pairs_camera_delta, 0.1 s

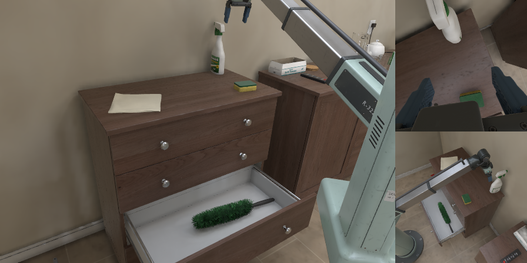R 185 -546 1374, -13 71 69, 95 -12 30, 89. Camera 1355, 3 -88 -47

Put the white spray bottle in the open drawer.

position x=-20 y=-36 z=+29 rotation rx=+1.4 ry=-2.0 rz=-0.5
